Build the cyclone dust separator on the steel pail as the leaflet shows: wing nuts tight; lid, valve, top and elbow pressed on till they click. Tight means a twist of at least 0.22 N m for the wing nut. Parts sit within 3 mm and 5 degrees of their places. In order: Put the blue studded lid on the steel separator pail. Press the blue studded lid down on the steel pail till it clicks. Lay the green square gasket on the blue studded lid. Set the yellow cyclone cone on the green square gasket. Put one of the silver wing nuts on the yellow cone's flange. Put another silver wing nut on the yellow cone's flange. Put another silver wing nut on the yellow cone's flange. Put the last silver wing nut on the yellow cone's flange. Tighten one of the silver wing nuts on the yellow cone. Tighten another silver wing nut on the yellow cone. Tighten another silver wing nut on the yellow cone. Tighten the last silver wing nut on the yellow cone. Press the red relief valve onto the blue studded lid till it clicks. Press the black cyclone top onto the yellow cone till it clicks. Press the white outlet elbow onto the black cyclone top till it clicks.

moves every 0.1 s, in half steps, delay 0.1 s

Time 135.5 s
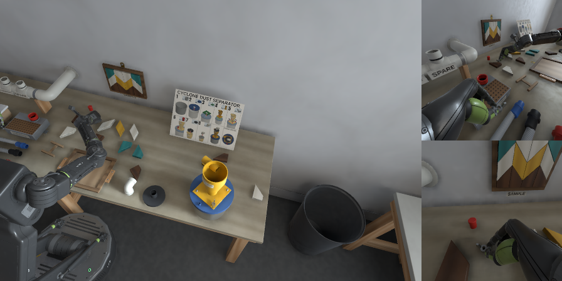C553 R326826524454582533559500581000t515537625i517554626m506543574r490540567l479539559e376779422 L224800482542582461432500427000t516460624i516447625m507455562r490457556l478458551e174745412

Rt501508497i502490497m500500499r500500498
Rt502516494i503482493m500500497r500500497l500500497
Rt502522491i504477489r500500497
Rm500500497r500500497
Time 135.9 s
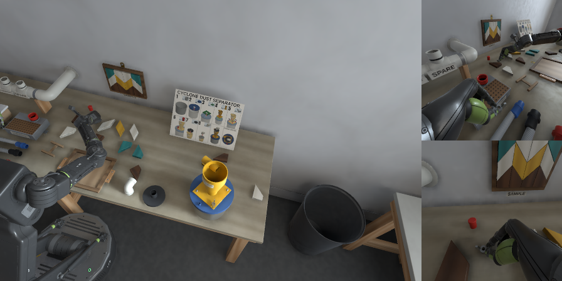C553 R326826524454582533559500581000t515539624i519552626m506543572r490540564l479540557e376779422 L224800482542582461432500427000t516460624i516447625m507455562r490457556l478458551e174745412

Rt503522491i502478490m500500497r500500497l501501498
Rt505522491m500500497r500500497l501501498
R500496497i504478490m500500497r500500497l500501498
R500482497
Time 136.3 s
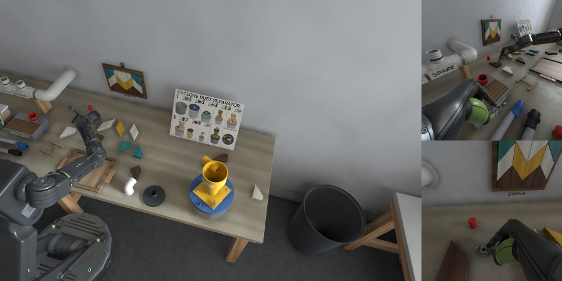C553 R326826524454582533559500581000t514539624i517552626m506543569r490540561l479540555e376779422 L224800482542582461432500427000t516460624i516447625m507455562r490457556l478458551e174745412

R499464493m500500497r500501497l500500498e511484504
R493448475e524484499
R483444452t506522491m500500497r500501498l500501498e532490492
R476450430e534500486
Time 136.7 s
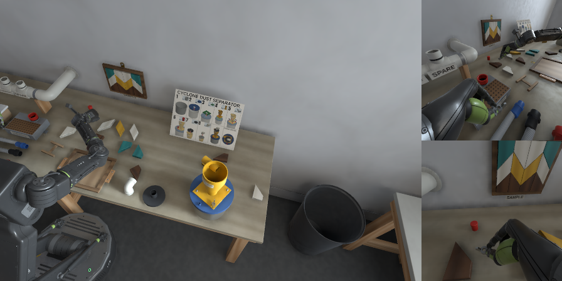C553 R324819520454582534559500581000t513539624i517552626m506543565r490541558l479541552e379777422 L224800482542582461432500427000t516460624i516447625m507455562r490457556l478458551e174745412

R473460417e534508481
R479470415m500501499r500501499l500500499e531510481
R486478424e526508482
R492486445
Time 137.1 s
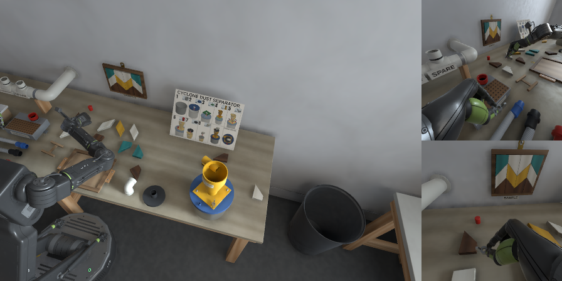C553 R320811504454582534559500581000t514539624i517552626m506544564r490541557l478542551e387778418 L224800482542582461432500427000t516460624i516447625m507455562r490457556l478458551e174745412

R496492465m500501499r499502499
R498496481
R501498492
hold
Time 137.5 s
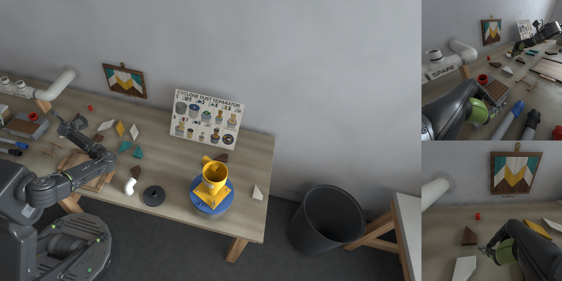C553 R319809497454582534559500581000t514539624i517552626m506545563r490543556l478542551e390779416 L224800482542582461432500427000t516460624i516447625m507455562r490457556l478458551e174745412

R502498496
hold
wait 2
B501495496
Rt507522491 B504486488
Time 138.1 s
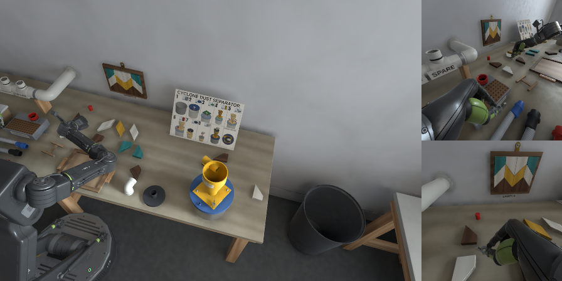C553 R319810497454582534559500581000t514539624i517552626m506545562r490543556l478542551e390779416 L224800482542582461432500427000t516460624i516447625m507455562r490457556l478458551e174745412

B506476480
B508467472
B510458465
B512450458
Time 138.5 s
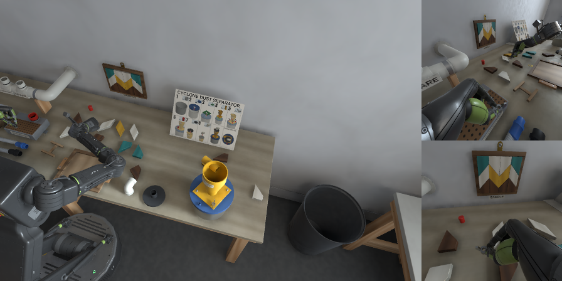C553 R340810495456582537564500577000t514539624i517552626m506545562r490543556l478542551e403779410 L244800487540582458427500432000t516460624i516447625m507455562r490457556l478458551e187745419

B513443453
B514440449
B514436446
B515433443
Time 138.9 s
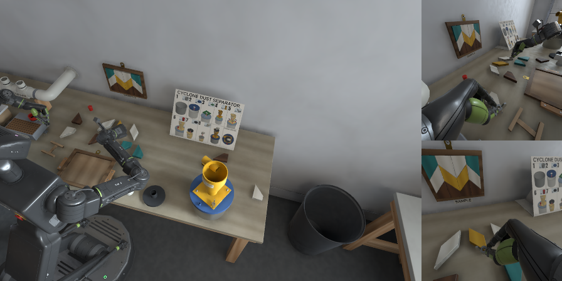C553 R384810486462582543575500567000t515539624i517552626m506545562r490543556l478542551e432779394 L288800492533582453418500443000t516460624i516447625m507455562r490457556l478458551e220745432

B515433443
B514434444
B514437447
B513440450
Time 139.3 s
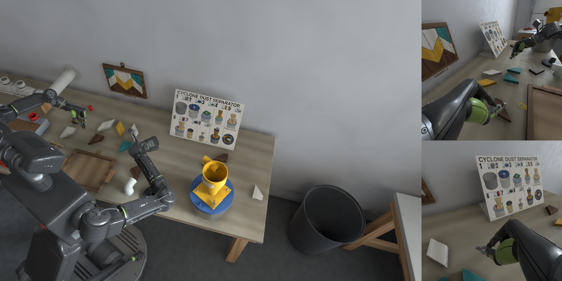C553 R434810468469582548585500553000t515539624i517552626m506545562r490543556l478542551e465779369 L340800490524582448410500457000t516460624i516447625m507455562r490457556l478458551e262745442

B512447455
B511453461
B510461467
B507470474
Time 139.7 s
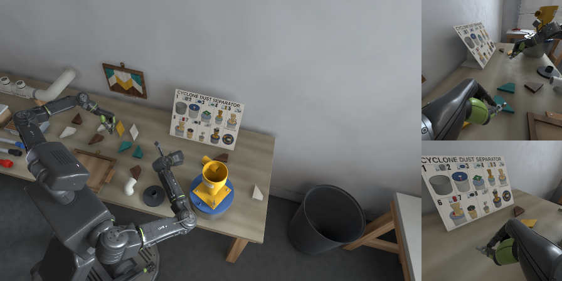C553 R469810448476582552591500542000t515539624i517552626m506545562r490543556l478542551e489779345 L379800482518582446405500469000t516460624i516447625m507455562r490457556l478458551e298745445

B505480483
B503490492
hold
hold
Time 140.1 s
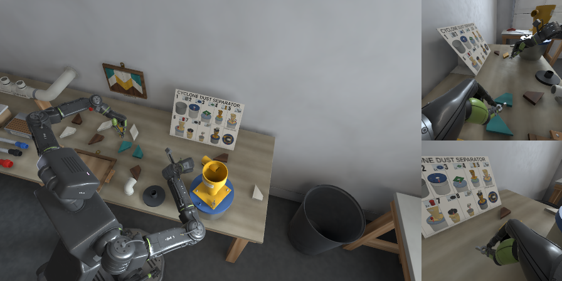C553 R481809440478582553593500538000t515539624i517552626m506545562r490543556l478542551e498779334 L392800478515582445404500474000t516460624i516447625m507455562r490457556l478458551e313745445

R498478501 B500500500
R505456496t507522491i504479491
R511428494501498502500
R510408497e517454512
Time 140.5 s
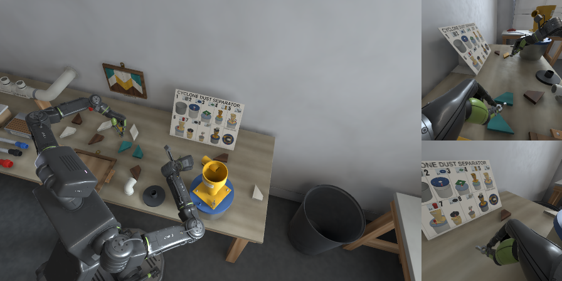C553 R481804441478582553593500538000t515539624i517552626m506545562r490543556l478542551e499777335 L392800479515582445404500474000t516460624i516447625m507455562r490457556l478458551e313745445

R506394501500496500500e518442519
R504390502e515442519
R507386499500496500500e510442520
R510384497e509440518
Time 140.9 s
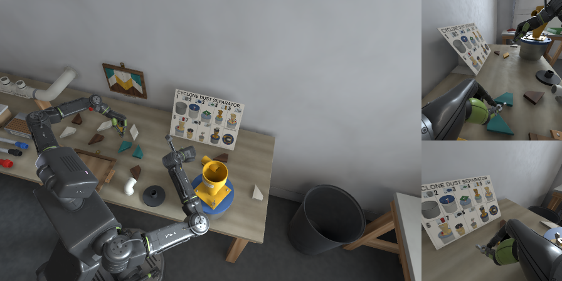C553 R483782441477582553592500540000t516539624i517551626m506545562r490543556l478542551e502766338 L392800478515582445404500474000t516460624i516447625m507455562r490457556l478458551e313745445

R519388492500496500500e510440513
R527392489501494502500e511442504
R545398483501494502500e514448492
R559406474500492500500e516452482
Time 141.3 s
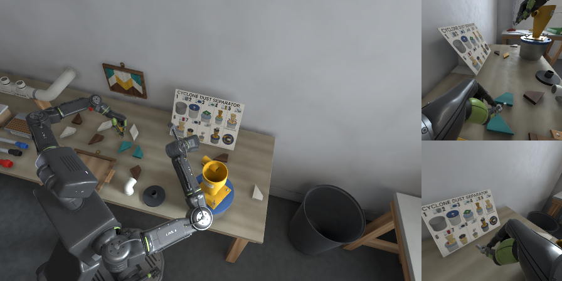C553 R487759440475582552590501543000t516539624i517551626m506545562r490543556l478542551e505754340 L392800478515582445404500474000t516460624i516447625m507455562r490457556l478458551e313745445

R574424467500490500500e519464470
R584442462501488502500e522472457
R597460455501488502500e521484453
R601476454503488500500
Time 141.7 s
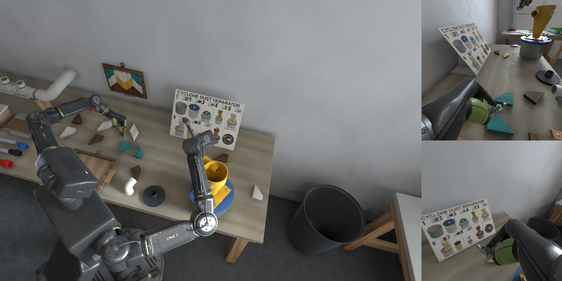C553 R504744433470582549587501550000t517539624i517551626m506545562r490543556l478542551e509745333 L392800478515582445404500474000t516460624i516447625m507455562r490457556l478458551e313745445

R603490452502488499500
R601498451500488500500t503523491
R597502449500488500500
R596512445500486500500
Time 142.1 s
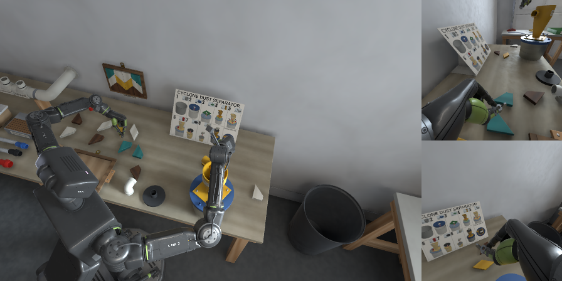C553 R525742424465582546582502558000t516539625i517552626m506545562r490543556l478542551e512745324 L392800478515582445404500474000t516460624i516447625m507455562r490457556l478458551e313745445

R588528441500484500500
R577544437500482500500
R560562435500480500500
R540574435500480500500
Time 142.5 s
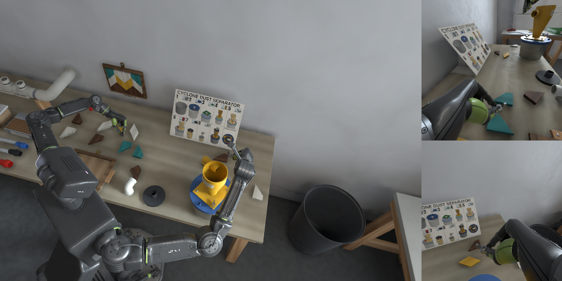C553 R543750411459581541573503568000t516539625i517552626m506545562r490543556l478542551e514748317 L392800478515582445404500474000t516460624i516447625m507455562r490457556l478458551e313745445

R519586440500480500500
R501590443500480500500e498544448
R490584452498482501500
R487574457498484501500
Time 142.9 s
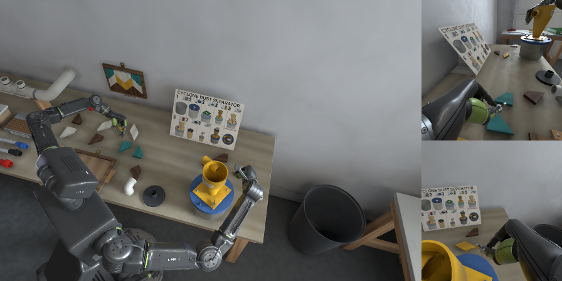C553 R546769399453581534562503578000t516539625i517552626m506545562r490543556l478542551e514757307 L392800478515582445404500474000t516460624i516447625m507455562r490457556l478458551e313745445

R488554471500488500500
R491534482500494500500
R495516491
R498506494498498501500
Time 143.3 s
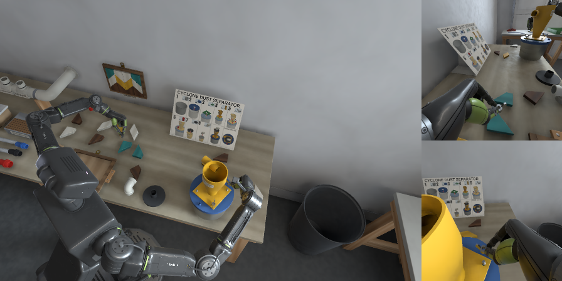C553 R544779393450581530556504583000t516539625i517552626m506545562r490543556l478542551e512763300 L392800478515582445404500474000t516460624i516447625m507455562r490457556l478458551e313745445

hold
hold
hold
R495498484509500498500
R492500471516500495500
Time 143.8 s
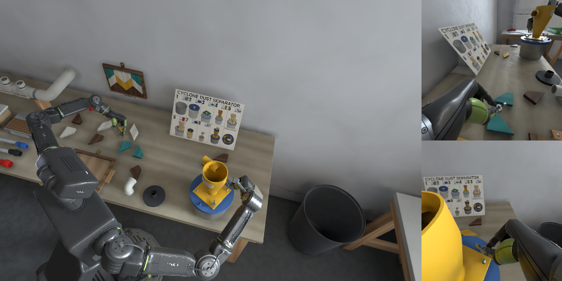C553 R544780393449581529556505583000t516539625i517552626m506545562r490543556l478542551e512764300 L392800478515582445404500474000t516460624i516447625m507455562r490457556l478458551e313745445

R492506468513500494500
R494510477510500497500
R496510488
R499504496503500500500
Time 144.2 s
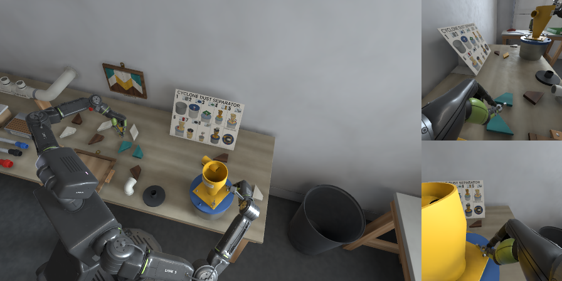C553 R542781388452580537556495583000t516539625i517552626m506545562r490543556l478542551e510768291 L392800478515582445404500474000t516460624i516447625m507455562r490457556l478458551e313745445

hold
hold
Rt502522490
hold
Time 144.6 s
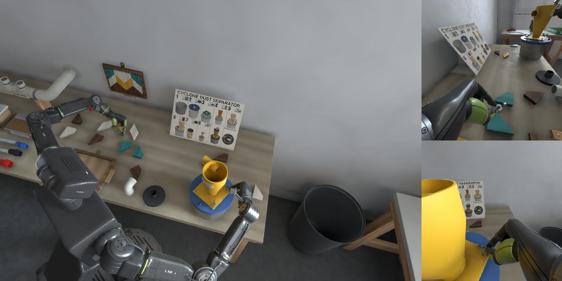C553 R542782388452579538556494583000t516539625i517552626m506545562r490543556l478542551e510768290 L392800478515582445404500474000t516460624i516447625m507455562r490457556l478458551e313745445

hold
R499500496
R499502496
R499504496
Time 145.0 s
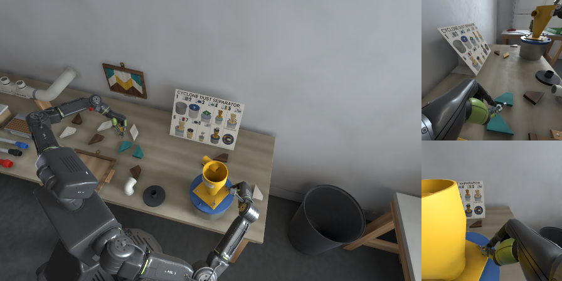C553 R542782388452579538556494583000t515539624i517552626m506545562r490543556l478542551e510768290 L392800478515582445404500474000t516460624i516447625m507455562r490457556l478458551e313745445

R498504497
R499504498
R500506497
hold
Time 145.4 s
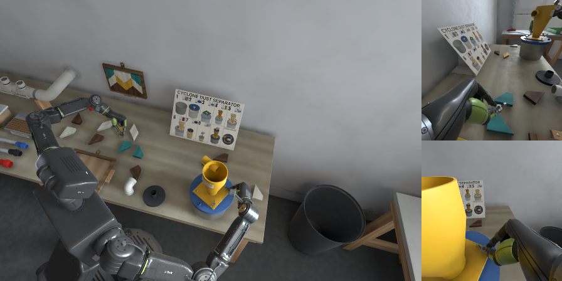C553 R542783388452579538556494583000t515539624i517552626m506545562r490543556l478542551e510769290 L392800478515582445404500474000t516460624i516447625m507455562r490457556l478458551e313745445

R499504498
R499506498
hold
hold
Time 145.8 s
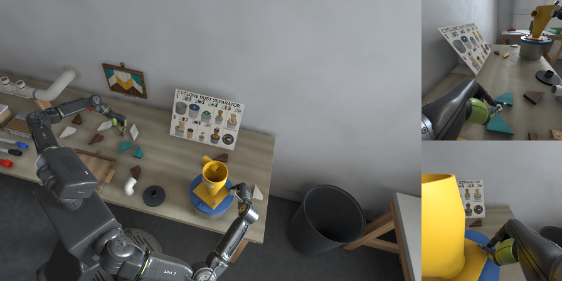C553 R542785388452579538556494583000t516539624i517552626m506545562r490543556l478542551e509769290 L392800478515582445404500474000t516460624i516447625m507455562r490457556l478458551e313745445

R499500496
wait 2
Rt501511496i502489496
Rt500499500i500501500
Rt500498500i500502500
Rt500496500i500503500
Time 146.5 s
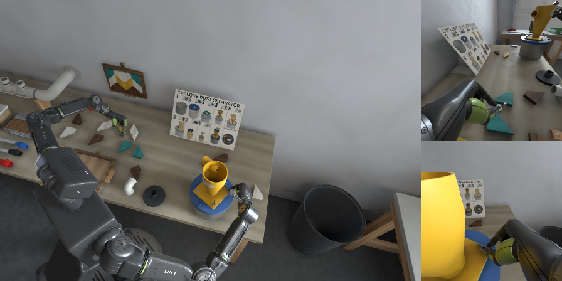C553 R542785388452579538556494583000t516539624i516553626m506545562r490543556l478542551e509769290 L392800478515582445404500474000t516460624i516447625m507455562r490457556l478458551e313745445

Rt499490500i498511499m500500502r500499502l500499501
Rt499483500i498522498m500497504r501496504l501497503
Rt500487500i499517499m500499505r500499505l501498505
Rt500493500i500508500m500498505r500499503
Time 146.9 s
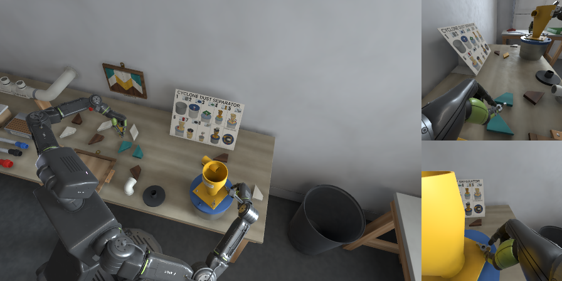C553 R542785388452579538556494583011t515528624i515565625m506544565r490541558l478540552e509769290 L392800478515582445404500474000t516460624i516447625m507455562r490457556l478458551e313745445

Ri500500501m500500506r500501504
Rm500500506l500501503
Ri500499500m500501504r500501503
Rr500500502l500500502
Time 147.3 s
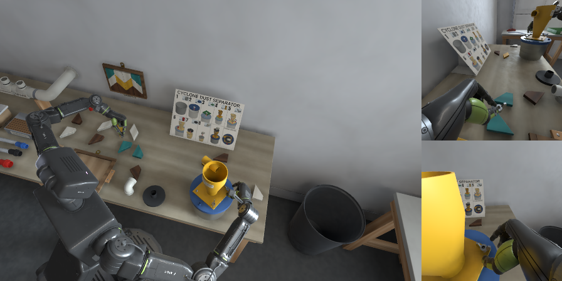C553 R542785388452579538556494583022t515521624i515573626m506543572r490541563l478539556e509769290 L392800478515582445404500474000t516460624i516447625m507455562r490457556l478458551e313745445

R500490497
R503478495r500499501l501500501
R505472493r500499501l501500501
R504474492
